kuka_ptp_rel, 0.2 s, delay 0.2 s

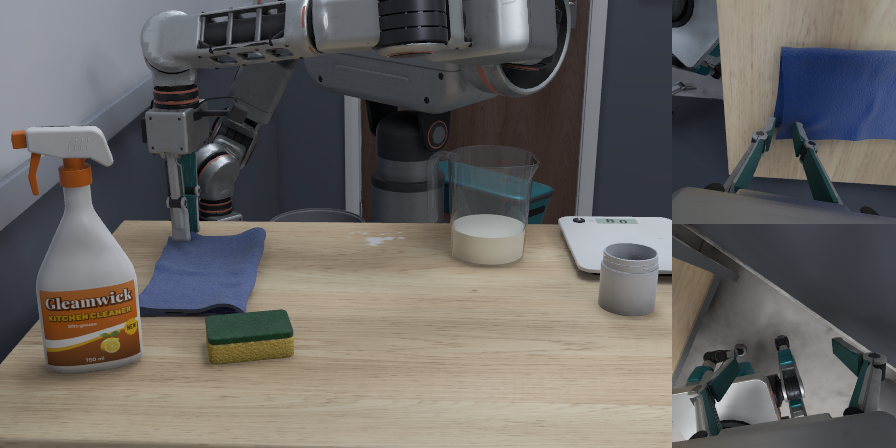R joints 8 34 -42 123 164 126 -172, 330 -218 636, 0 0 -100, 0 -100 0, 144. L joints 105 19 -104 84 -108 98 -19, 589 97 930, 0 1 -100, 79 61 0, 30. Torso joints 260. Camera 1301 1269 1394, -61 -72 -33, -76 65 -1

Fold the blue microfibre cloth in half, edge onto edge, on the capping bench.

; hold
